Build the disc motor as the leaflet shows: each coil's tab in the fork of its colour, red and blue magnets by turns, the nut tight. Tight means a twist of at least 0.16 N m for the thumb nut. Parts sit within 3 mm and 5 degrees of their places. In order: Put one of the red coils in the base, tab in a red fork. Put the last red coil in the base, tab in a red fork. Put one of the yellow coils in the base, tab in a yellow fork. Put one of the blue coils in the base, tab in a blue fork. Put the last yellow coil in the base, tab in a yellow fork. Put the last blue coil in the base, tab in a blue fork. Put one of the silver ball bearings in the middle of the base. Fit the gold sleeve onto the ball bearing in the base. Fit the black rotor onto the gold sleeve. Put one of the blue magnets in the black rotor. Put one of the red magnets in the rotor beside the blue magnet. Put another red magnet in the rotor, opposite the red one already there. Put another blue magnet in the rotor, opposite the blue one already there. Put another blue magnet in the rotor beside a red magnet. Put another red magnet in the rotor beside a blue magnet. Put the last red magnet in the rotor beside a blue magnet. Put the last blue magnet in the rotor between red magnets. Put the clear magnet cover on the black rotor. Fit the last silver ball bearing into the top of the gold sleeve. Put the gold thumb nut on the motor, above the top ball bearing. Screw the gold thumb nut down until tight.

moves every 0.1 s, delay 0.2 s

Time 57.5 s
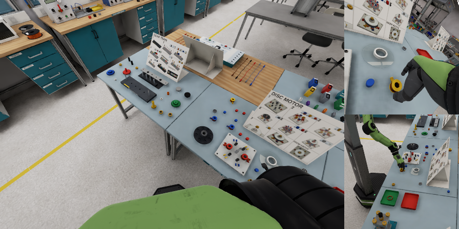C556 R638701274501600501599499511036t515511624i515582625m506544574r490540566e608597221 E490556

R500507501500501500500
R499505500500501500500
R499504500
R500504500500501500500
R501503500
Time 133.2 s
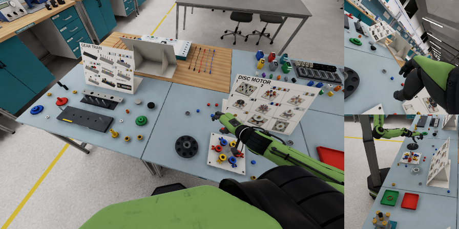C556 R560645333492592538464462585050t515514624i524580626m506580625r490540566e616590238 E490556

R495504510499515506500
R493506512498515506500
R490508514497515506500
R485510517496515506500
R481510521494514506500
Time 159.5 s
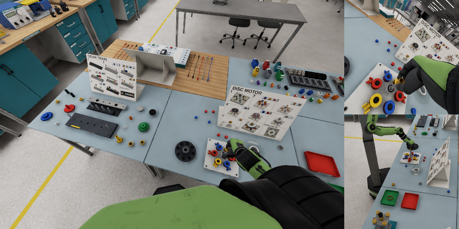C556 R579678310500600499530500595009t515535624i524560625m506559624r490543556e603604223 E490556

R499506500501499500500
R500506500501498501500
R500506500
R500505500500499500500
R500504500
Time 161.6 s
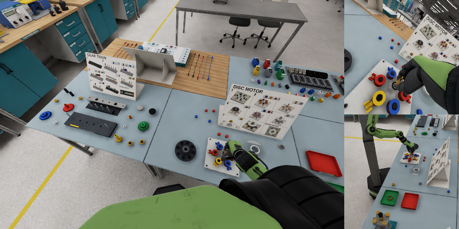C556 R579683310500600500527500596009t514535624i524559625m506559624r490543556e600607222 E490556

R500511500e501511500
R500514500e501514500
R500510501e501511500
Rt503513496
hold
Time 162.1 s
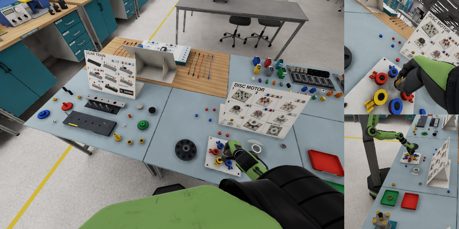C556 R579683310500600500528500596009t514534625i524559625m506559624r490543556e600606222 E490556

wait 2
Rt502511497i499495499m500496499
Rt501505499i499498500m500499500
Rt500499500i500501500m500501500
Rt500498500i500502500m500502500
Rt500497500i500503500m500503500
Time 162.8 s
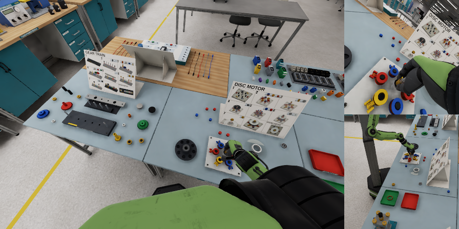C556 R579683310500600500528500596010t515534625i524559626m506559625r490543556e600606222 E490556

Rt500497500i500504500m500504500
Rt501489499i500510500m500511500r500499504
Ri500510500r500499505
Rr500499505
Rt500497500r500499505
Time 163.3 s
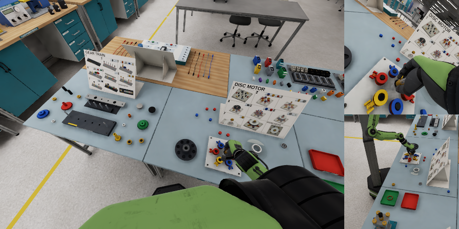C556 R579683310500600500527500596026t515526625i524567625m506567625r490542558e600606222 E490556

Rr500499505
hold
hold
R500499499r500500501
R500493499e500492500
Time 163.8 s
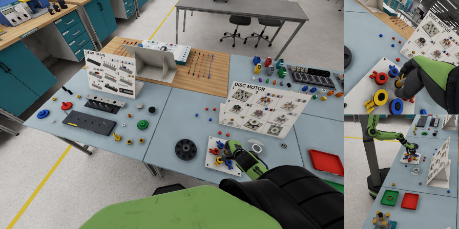C556 R579683310500600500528500596036t515521624i524572625m506572625r490541565e600606222 E490556

R500484500e499484500
R500478500e500479500
R499477500e501478500
R500480500e500480500
R500486500e497485500
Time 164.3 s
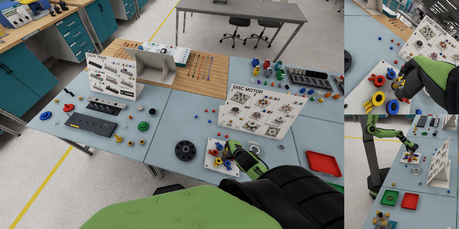C556 R579682310500600500528500596036t515521624i524572625m506572625r490541566e600606222 E490556

hold
hold
hold
hold
R497497500500499500500t500499500i500502500m500503500
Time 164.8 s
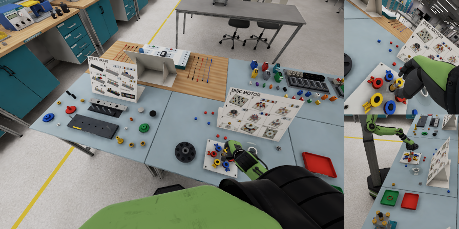C556 R579683310500600500528500596036t515521624i524572625m506572625r490541566e600607222 E490556

R492495500500498500500t500490500i500511500m500511500
R484497502500496500500t500486500i500515500m500515500
R476502503500495500500
R469506505500493500500t500493500
R464509506500492500500
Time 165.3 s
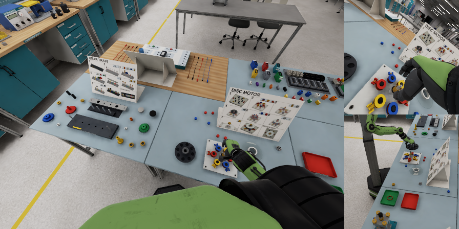C556 R572682310500600500523500597061t515509624i524586626m506585625r490541566e595610221 E490556

R460510508501491500500
R459511509501491501500
R459512509500491500500
R459512508500491500500
R459512507500491500500
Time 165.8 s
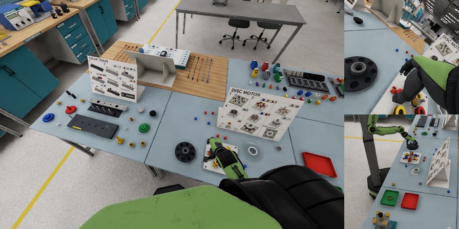C556 R552688315500600501506499600066t515506624i524587625m506587625r490541566e572624221 E490556

R460510507499490500500
R463507506499491500500
R466506505500492500500
R471506504500493500500
R476506503500494500500
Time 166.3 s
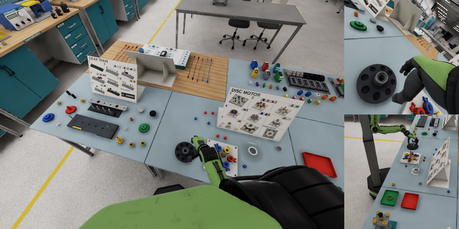C556 R532693318500600500489500599066t515506624i524587625m506587625r490541566e553630224 E490556

R481507502500495500500
R486507501500496500500
R490508500
R493508500500499500500
R496507499500499500500
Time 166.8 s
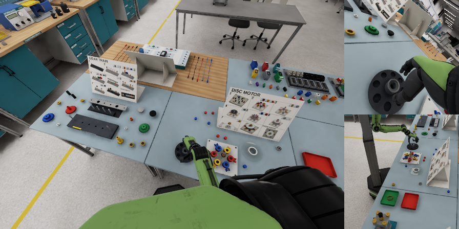C556 R523696319501600500481500598066t515506624i524587625m506587625r490541566e545631226 E490556

R498504499
R499502499
hold
hold
R500501500
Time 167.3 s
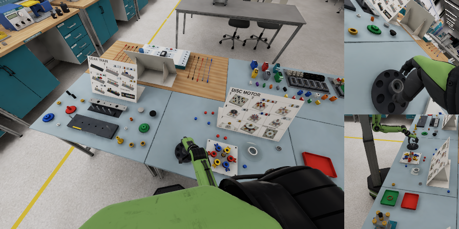C556 R522699319500600500480500598066t515506624i524587625m506587625r490541566e543631227 E490556

R500502499
R501504499
R501505499
R501506499
R501507499
R500508500
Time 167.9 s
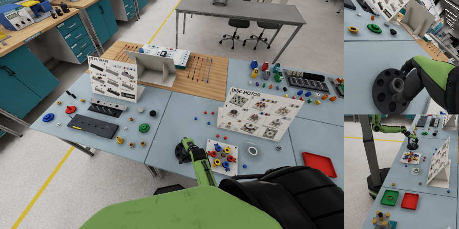C556 R522701319500600500480500598066t515506624i524587625m506587625r490541566e544631227 E490556

R500507500
R500506499
R500504499
R500502500
R500501500
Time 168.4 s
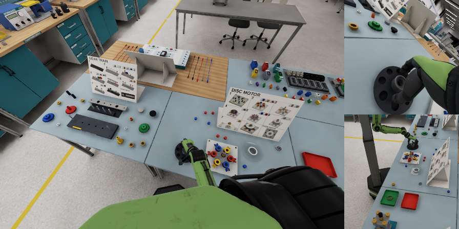C556 R522705318500600500480500598066t515506624i524587625m506587625r490541566e544631228 E490556

hold
hold
Rt500505500i500496500m500496501
Rt500506500i500495500m500495501
Rt500506500m500495500
Rt500505500i500495500m500495500
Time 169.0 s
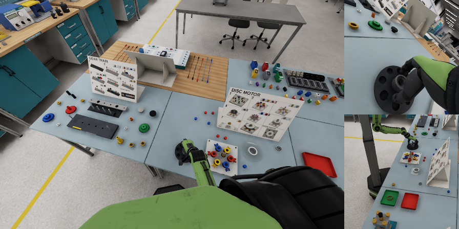C556 R522705318500600500480500598059t515510624i524584625m506584626r490541566e543631228 E490556

Rt500504500i500495500m500495500
Rt500504500i500495500m500495500
Rt500504500i500495500m500495500
Rt500504500i500495500m500495500
Rt500504500i500495500m500495500
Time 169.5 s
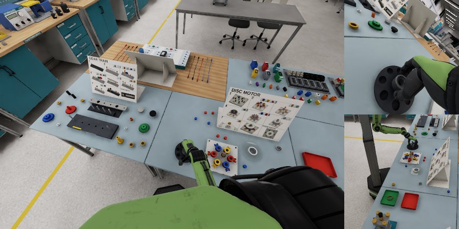C556 R522705318500600500480500598046t515516624i524577626m506577625r490541566e544631228 E490556

Rt500504500i500495500m500495500
Rt500504500i500495500m500495500
Rt500501500i500497500m500499500
Rt501510498i499495499m500495498r500500499
Rt502521495i499491497m500491496r500500497
Rt502529492i498486496m500486495
Rr500500497
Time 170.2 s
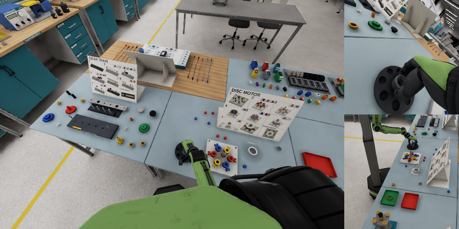C556 R522705318500600500480500598036t515520624i524571626m506571625r490541565e544631228 E490556

Ri498485496m500486495r500500497
Rt503528491
Rr500500497
hold
R500496500r500501497
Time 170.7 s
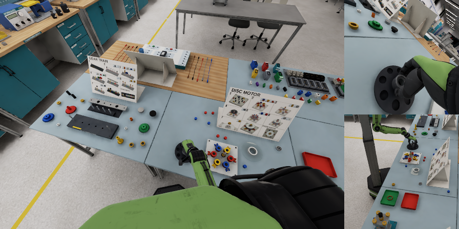C556 R522705318500600500480500598034t515522624i524571625m506571625r490541560e543631228 E490556

R501492500
R503485500500501500500
R507479499500502500500r500501498
R513475498501504501500
R519475496501506501500
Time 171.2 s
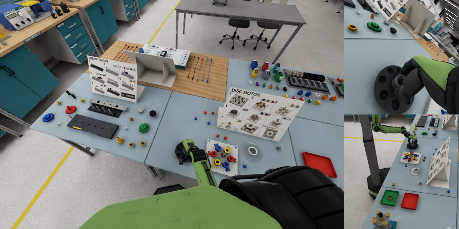C556 R524700318500600499481501598034t515522624i524571625m506571625r490542557e545631226 E490556

R524477496500507500500
R528480496500507500500
R528482497501507500500
R528483497501507500500
R528484497500507500500
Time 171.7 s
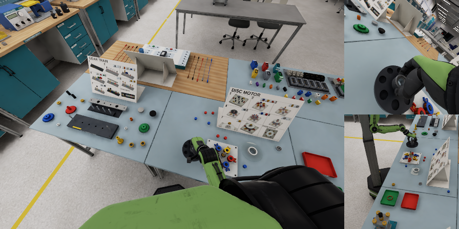C556 R536688316499600501494499600034t515522624i524571625m506571625r490542556e558628221 E490556

R529484497501507500500
R529484498501506499500
R530484497501506499500
R531485496500507499500
R532487494500507499500
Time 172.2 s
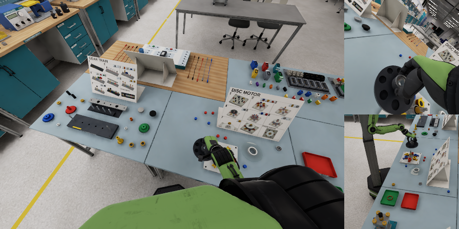C556 R552680315500600502506498600034t515522624i524571625m506571625r490542556e576622220 E490556

R531490495500507499500
R530492496500508500500
R527495496499508500500
R524497496499507500500
R520499496499505500500
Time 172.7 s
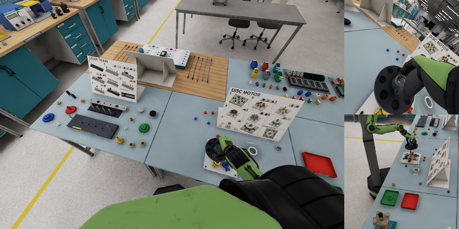C556 R567676312500600502519498598034t515522624i524571625m506571625r490542556e592613221 E490556

R517500496499505500500
R514501497499504500500
R511502498500503500500
R508503499500502500500
R505503500500502500500
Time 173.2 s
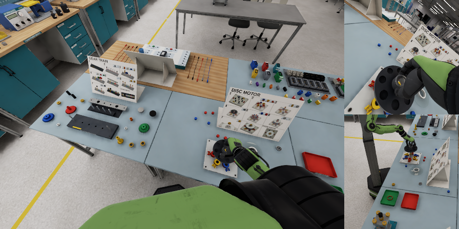C556 R577677310500600500529500596034t515522624i524571625m506571625r490542556e602604223 E490556

R503502500
R501502500
hold
hold
hold
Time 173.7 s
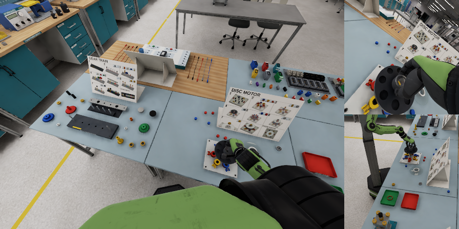C556 R579679310500600500530500595034t515522624i524571625m506571625r490542556e602604223 E490556

hold
hold
R499498499
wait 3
R499500499
R499502499500499500500
R499504499
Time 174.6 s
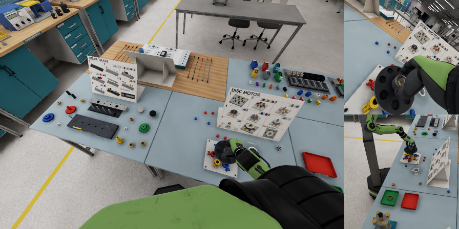C556 R579679310500600500530500595034t515522624i524571625m506571625r490542556e602604223 E490556

R499506499500498500500
R499508500500498499500
R499509500
R500508500500499500500
R500507499500499500500
